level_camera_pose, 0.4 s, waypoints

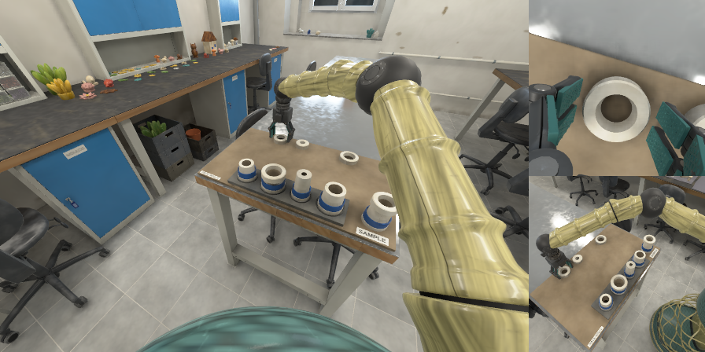R 84 496 852, 0 100 0, 88 0 -47, 83. Base. Camera 1401, 0 67 74, 100 0 0
R521624463500600500588500453083 B500500500

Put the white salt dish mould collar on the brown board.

R519610452
